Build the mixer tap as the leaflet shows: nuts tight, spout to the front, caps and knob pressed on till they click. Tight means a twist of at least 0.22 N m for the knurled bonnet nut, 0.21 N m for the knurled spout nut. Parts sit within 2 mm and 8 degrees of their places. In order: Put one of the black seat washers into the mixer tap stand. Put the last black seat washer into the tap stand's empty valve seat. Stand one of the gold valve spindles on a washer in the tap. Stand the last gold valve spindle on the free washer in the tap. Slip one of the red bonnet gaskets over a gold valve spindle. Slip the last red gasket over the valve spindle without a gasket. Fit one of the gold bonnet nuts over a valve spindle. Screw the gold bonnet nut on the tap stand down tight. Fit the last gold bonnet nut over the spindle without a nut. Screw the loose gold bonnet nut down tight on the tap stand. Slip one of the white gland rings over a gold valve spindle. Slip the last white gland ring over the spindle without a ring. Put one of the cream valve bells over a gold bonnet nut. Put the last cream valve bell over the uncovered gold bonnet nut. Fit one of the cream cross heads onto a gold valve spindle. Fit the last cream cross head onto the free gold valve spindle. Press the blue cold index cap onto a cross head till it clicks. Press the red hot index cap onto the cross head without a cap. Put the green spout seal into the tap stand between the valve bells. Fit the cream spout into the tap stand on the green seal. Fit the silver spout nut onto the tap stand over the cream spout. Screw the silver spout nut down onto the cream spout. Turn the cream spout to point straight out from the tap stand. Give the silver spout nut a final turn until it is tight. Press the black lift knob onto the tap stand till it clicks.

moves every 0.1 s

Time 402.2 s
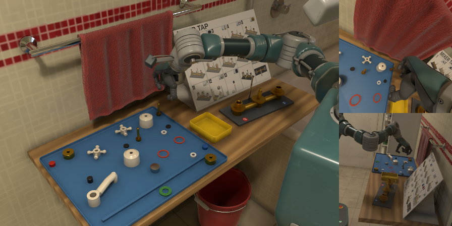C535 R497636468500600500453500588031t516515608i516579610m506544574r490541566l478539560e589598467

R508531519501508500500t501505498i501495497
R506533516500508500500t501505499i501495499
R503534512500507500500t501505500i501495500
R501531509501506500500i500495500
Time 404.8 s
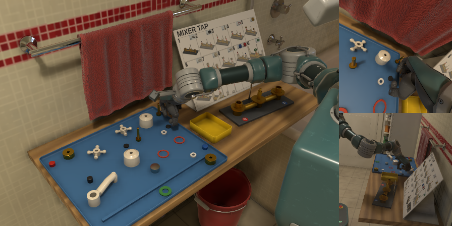C535 R500667476500600500458500591016t517525606i517569608m506544575r490540566l479539560e593608465

R503518498
R501514498
R500509498500500501500
R500506498
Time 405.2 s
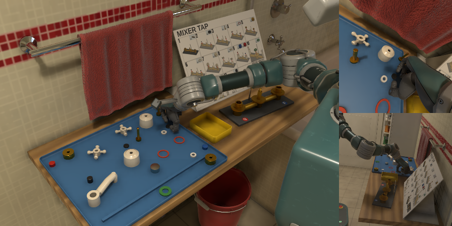C535 R501673476500600500456500590016t517525606i517569608m506544575r490540566l479539560e594611465

R500503498
hold
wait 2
R500500500
R500502501
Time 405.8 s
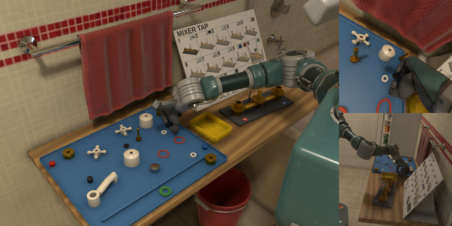C535 R500674476500600500456500590016t517525606i517569608m506544575r490540566l479539560e593611465

R499503501
R499503500
hold
hold
Rt501502500i500498501
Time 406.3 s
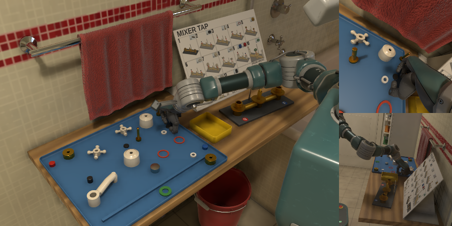C535 R500675477500600500456499590015t517525606i517568607m506544575r490540566l479539560e593611465

Rt500504500i500496501
hold
R501502499t500503500i500495500
Rt500502500i500495500
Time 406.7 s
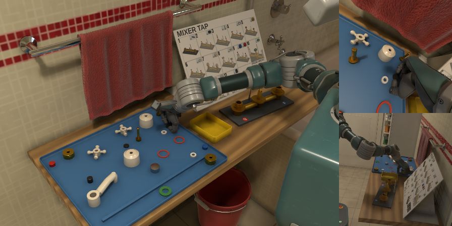C535 R500675477499600500456499590009t517530606i518563607m506544575r490540566l479539560e593611465

hold
Rt500502501i500496501
R501501498t500503501i500496501
R501498498t500499500i500498500
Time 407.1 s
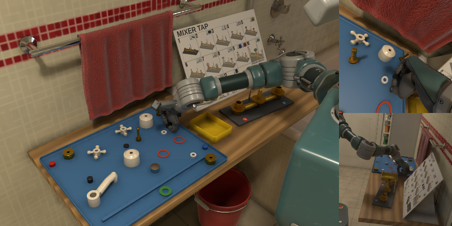C535 R500674477499600500456499590005t517531607i518560608m506544575r490540566l479539560e593611465

R501495499t500501499m500500499r500500499l500500499
R500491499t501502498i501497498m500500497r500500497l500500497
R500488499t501504498i501496498
R500488498t501504499m500500497r500500497
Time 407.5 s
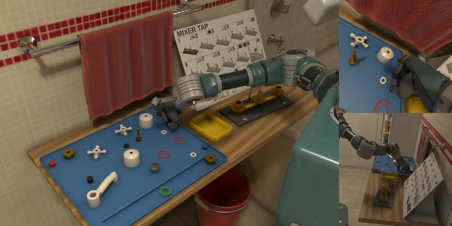C535 R500671477500600500456500590005t518532606i518560608m506544572r490540564l479539557e593610465

R500489499m500500497r500500497l501500498
R500489499m500500497l501500498
R501490499t500504498m500500497r500500497l500500498
R501493499m500500497r500500497l500500498
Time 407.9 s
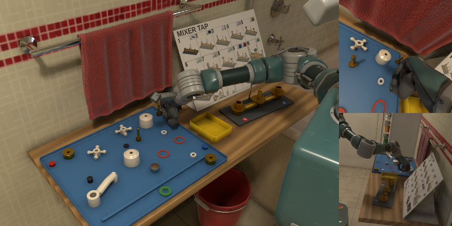C535 R500667477500600500456500590005t518532607i518560608m506544568r490540560l479540555e594609465

hold
R500499499m500500497r500501498l500501498
hold
hold
Rm500501499r499501499l500501499
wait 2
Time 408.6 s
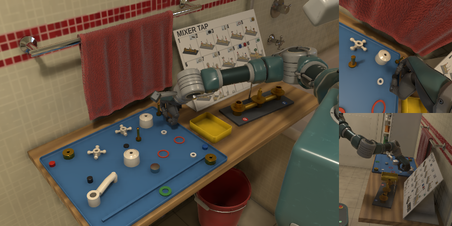C535 R500667477500600500456500590005t518532607i518560608m506544564r490541558l478541552e594609465

hold
R500495499
R500490499
R501483499
R503479500
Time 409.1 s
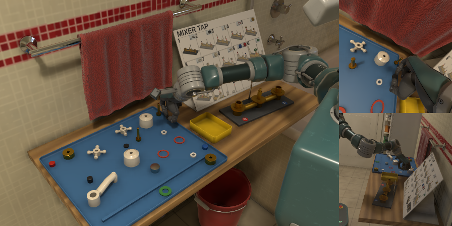C535 R500664477500600500456500590005t518532607i518560608m506545564r490542557l478541552e594607466

R511477502500501500500
R521479504500503500500
R533483507500504500500
R540487508500505500500
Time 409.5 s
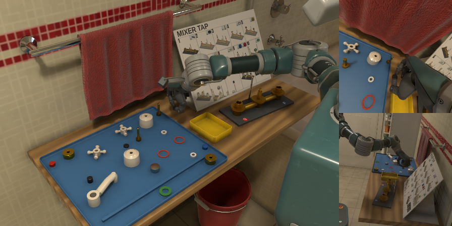C535 R508656479499600500459499591005t518532607i518560608m506545564r490542557l478541552e602603466

R543489508500506500500
R541490506500506499500
R541491507500506499500
R541492508500506500500
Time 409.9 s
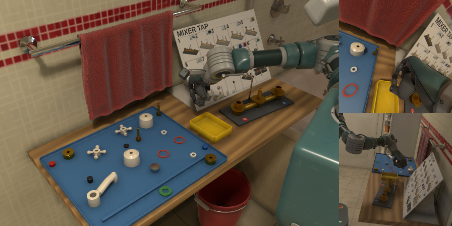C535 R525652483500600501467499594005t518532607i518560608m506545564r490542557l478541552e617598463

R542492509500506500500
R543491508500506500500
R543490509500505500500
R543491509499505500500
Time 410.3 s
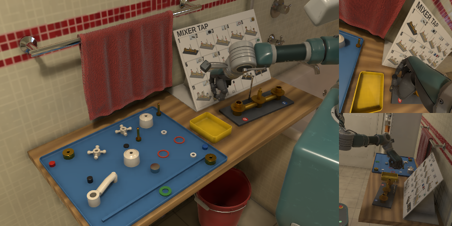C535 R542648487499600501475499597005t518532607i518560608m506545564r490542557l478541552e632592457

R539497511500505499500
R535504511500505499500
R528508511500505499500
R522508510500504500500
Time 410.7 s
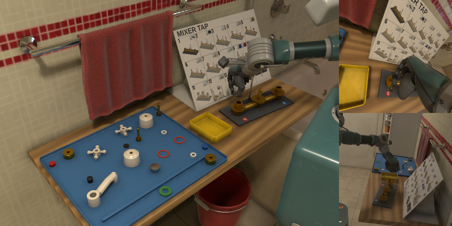C535 R557649491500600500482500598005t518532607i518560608m506545564r490542557l478541552e643587451

R515506507
R510504503500502500500
hold
R501500500
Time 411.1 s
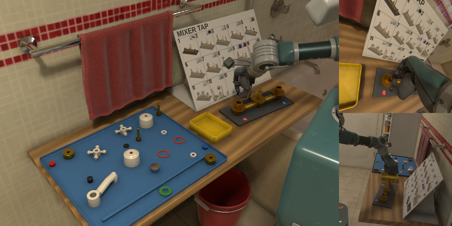C535 R561651494500600500485500599005t518532607i518560608m506545564r490542557l478541552e645586449

hold
hold
R500499498
hold
hold
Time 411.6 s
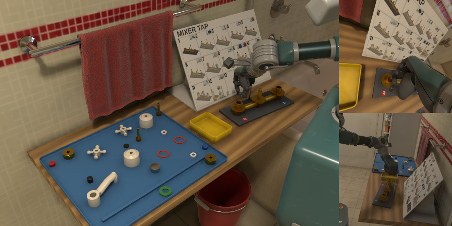C535 R561651494500600500485500599005t518532607i518560608m506545564r490542557l478541552e645586449

Rt499504497i500496499r500501500
hold
hold
R501501499
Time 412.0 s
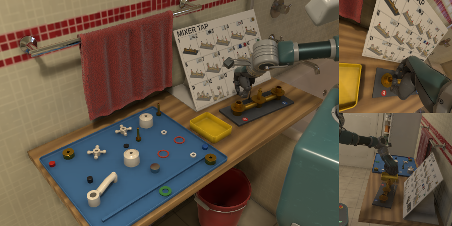C535 R561651494500600500485500599005t517533606i518560609m506545564r490542557l478541552e645586449

R501502499
R501505500
R501507500
R501510500
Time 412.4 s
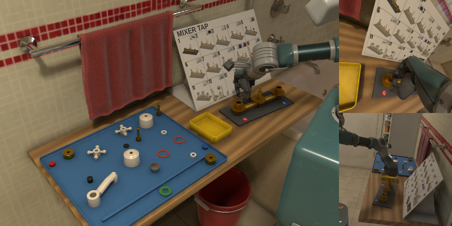C535 R562654494500600500485500599005t517533606i518560609m506545564r490542557l478541552e645586449

R501511500
R501511499
R500510498
R500507498
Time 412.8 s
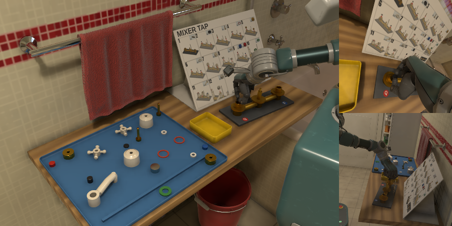C535 R562658494500600500485500599005t517533606i518560609m506545564r490542557l478541552e644587450

R500504499
R500501499
hold
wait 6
R501500499
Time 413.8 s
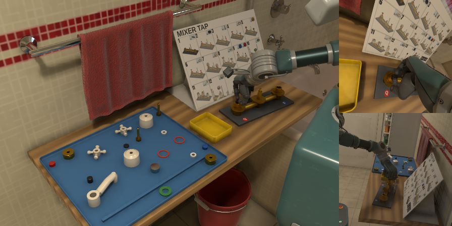C535 R562659494500600500485500599005t517533606i518560609m506545564r490542557l478541552e644587450

R501501499
R501502499
R501502499
hold
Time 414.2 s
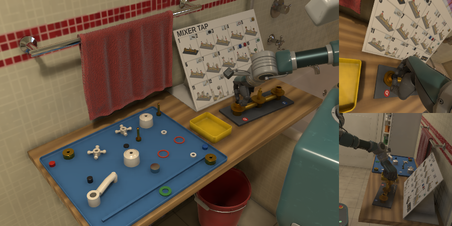C535 R562660495500600500485500599005t517533606i518560609m506545564r490542557l478541552e644587450

R500500499
Rt500502499i501495497
hold
hold
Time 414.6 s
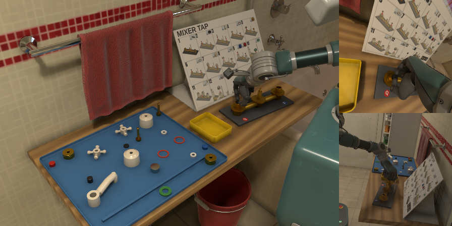C535 R562660495500600500485500599005t517532607i518560608m506545564r490542557l478541552e644587450

hold
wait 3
R500500499
hold
hold
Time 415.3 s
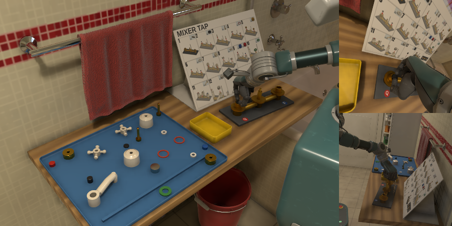C535 R562660495500600500485500599005t517532607i518560608m506545564r490542557l478541552e643587450

R500500498
hold
hold
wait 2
R500501499
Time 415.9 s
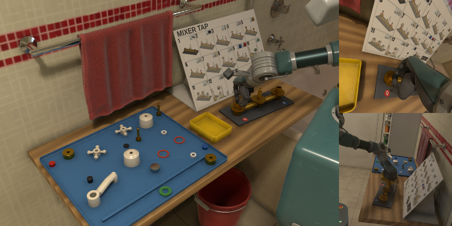C535 R562660495500600500485500599005t517532607i518560608m506545564r490542557l478541552e643587450

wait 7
Rt500502499i500498499
Rt500501500i500499500
Rt500499500i500501500
Rt500498500i500502500
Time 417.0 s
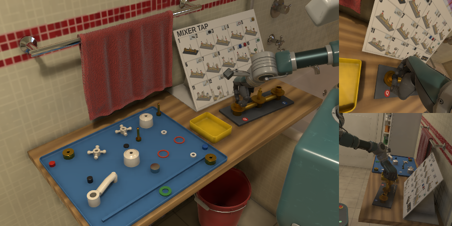C535 R562660495500600500485500599005t517532607i518560608m506545564r490542557l478541552e643587450

Rt500497501i500503500
Rt500496501i499504500
Rt500493502i499508501m500499503r500500502l500499502
Rt500492501i499508500m500500506r500500504l501498503
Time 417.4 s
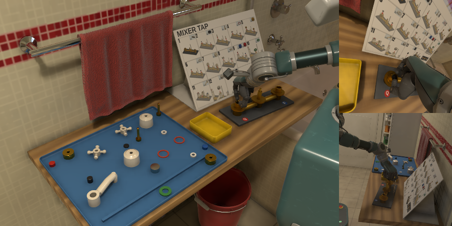C535 R562661495500600500485500599010t517529606i518564607m506544565r490542558l478541552e643587450

R500500498i499504500m500499507r500500504l501498503
Rt501498499m500500506r500498506l501498503
Rt500502499i500499500m500500504r500498504l501499503
Rt500503499i500499500r500498503l500500502
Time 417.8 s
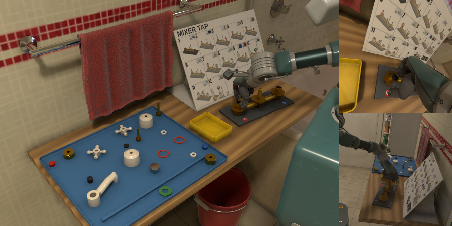C535 R562661494500600500485500599017t517524607i517569607m506544573r490541564l479538557e643587450

Rr500500502l500500502
Rm500500501
hold
Rl500501501
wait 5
R500495499
R500490499
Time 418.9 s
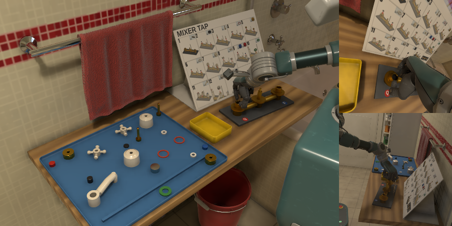C535 R562660495500600500485500599015t517526606i517568607m506544574r490541566l479539559e643587450

R501482498
R500476498t500499500e507499495
R498471496500498500500e506500495
R493470494500496500500
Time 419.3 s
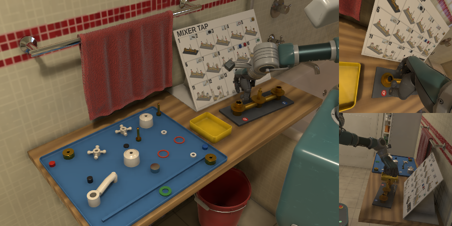C535 R562652494500600500484500599015t517526606i517568607m506544574r490541566l479539559e645586449

R485477490500494500500
R477488487500491500500
R471496485500489500500
R469499484500488500500
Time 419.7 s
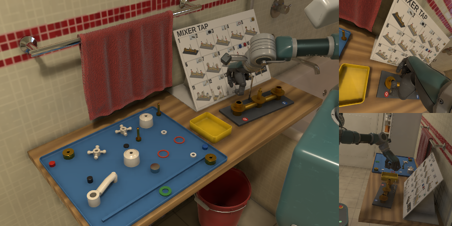C535 R554645490500600500473500596015t517525606i517568607m506544574r490541566l479539559e642588451

R469501483500488500500
R469501483500488500500
R469500483500488500500
R468499483500488500500
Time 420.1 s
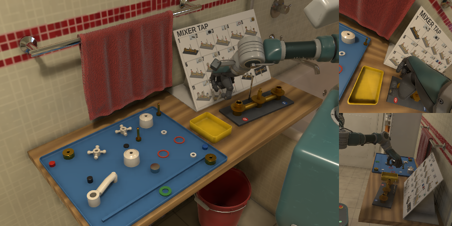C535 R541646484500600500457500590015t517525606i517568607m506544574r490541566l479539559e635592456

R468499483500488501500e480505511
R469499483500488501500
R468499482501488500500
R468499482501489500500
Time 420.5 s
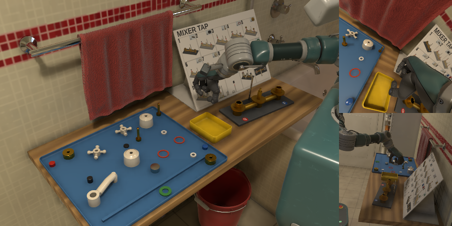C535 R528646477500600500442500582015t517525606i517568607m506544574r490541566l479539559e626595460

R468499483500489500500
R469499483500488501500
R469499483500488501500
R470499484500488500500
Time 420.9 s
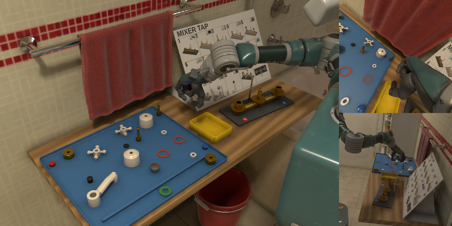C535 R515646471500600500430500571015t517525606i517568607m506544574r490541566l479539559e615598464

R469499484500488500500
R469499484500488500500e474503505
R469498484500488500500
R470498484500488501500
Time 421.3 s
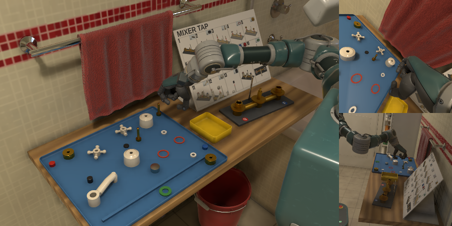C535 R502645465500600500419500558015t517525606i517568607m506544574r490541566l479539559e604600466

R470499484500488501500
R469498484500488501500
R469499484501488500500
R469501484500489500500
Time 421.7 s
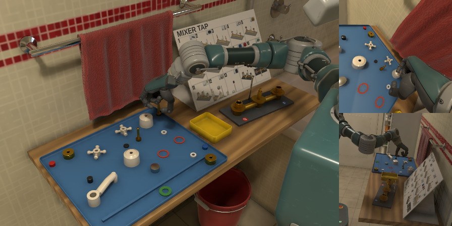C535 R489645459500600500410500543015t517525606i517568607m506544574r490541566l479539559e593602467

R469505485500489500500
R469508487500488500500
R470511490501488501500
R470513492500488501500
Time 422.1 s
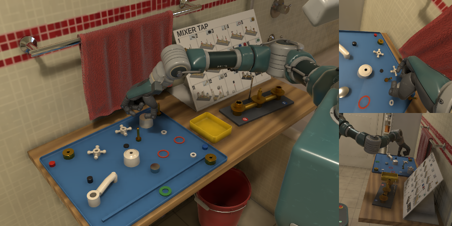C535 R477648454500600500404500528015t517525606i517568607m506544574r490541566l479539559e581604466

R474518493500489500500
R478523493500491500500
R486529494500494501500
R492532496500497501500
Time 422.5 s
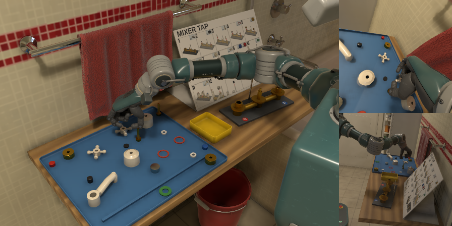C535 R467657452500600500401500515015t517525606i517568607m506544574r490541566l479539559e573608463

R497532498
R499528499
R501520499
R501512498
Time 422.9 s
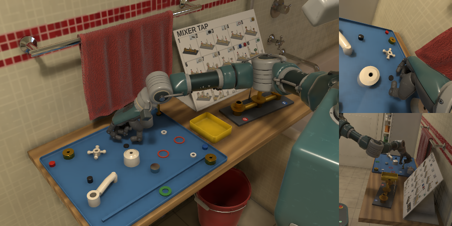C535 R467669452500600500401500514015t517525606i517568607m506544574r490541566l479539559e572613462

R501506498
R500502499
hold
hold
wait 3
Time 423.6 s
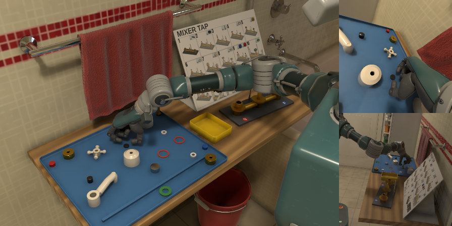C535 R467671452500600500401500514015t517525606i517568607m506544574r490541566l479539559e572614462

R500498499
hold
hold
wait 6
R500502498
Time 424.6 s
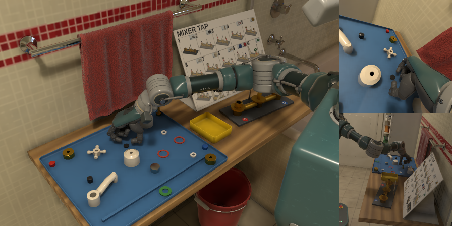C535 R467670452500600500401500514015t517525606i517568607m506544574r490541566l479539559e572614462

R500505498
R500506498
R499506499
R499506499
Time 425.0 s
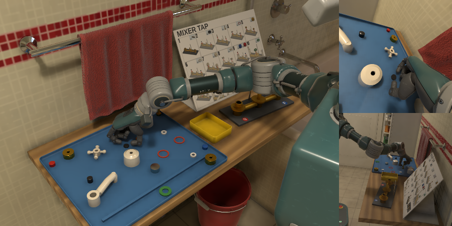C535 R466673452500600500401500514015t517525606i517568607m506544574r490541566l479539559e572615461

R500506498
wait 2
R500499499
hold
Rt500503500i500498500
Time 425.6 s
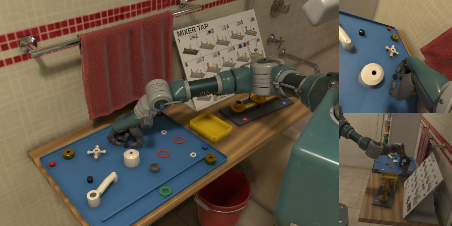C535 R466674451500600500401500514015t517526606i517568607m506544574r490541566l479539559e572616461

Rt501505500i501495500
hold
Ri501495500
Rt500502500i500495500
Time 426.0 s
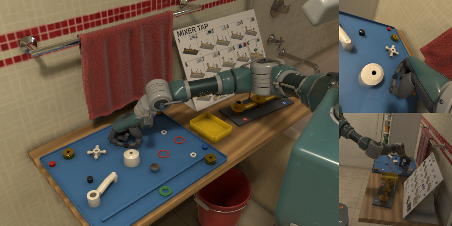C535 R466674451500600500401500514008t518530606i518562608m506544574r490541566l479539559e572616461

Ri500495500
Rt500502500i500495500
Rt500499500i500499500
Rt500502498i500498498m500500499r500500498l500500499
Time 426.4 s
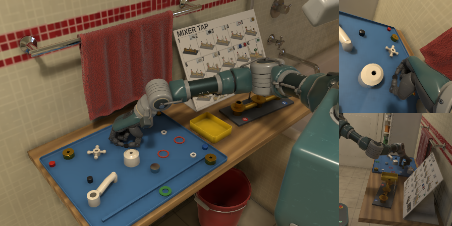C535 R466674451500600500401500514006t517531607i518560608m506544574r490541566l479539559e572616461

Ri501497498m500500497r500500497l501500497
Rt501504498i501496498
Rm500500497r500500497
Rt500503499m500500497r500500497l500500498
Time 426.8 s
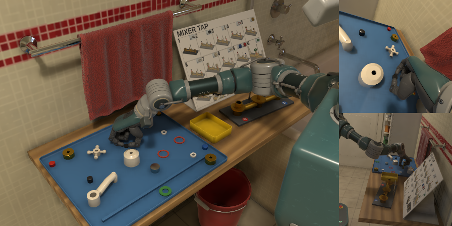C535 R466674451500600500401500514005t518532606i518560608m507544571r490540562l479539556e572616461

Rm500500497l500500498
Rm500500497r500500497l500500498
hold
Rm500500497r500501498l500501498
hold
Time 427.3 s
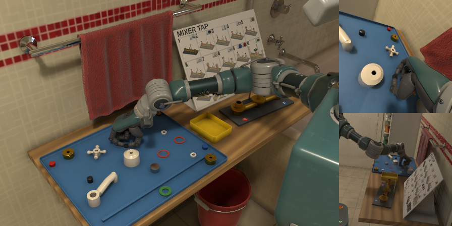C535 R466674451500600500401500514005t518532607i518560608m507544566r490541559l479540553e572616461

hold
Rm500501499r500501499l500501499
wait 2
R500496499
R500493499
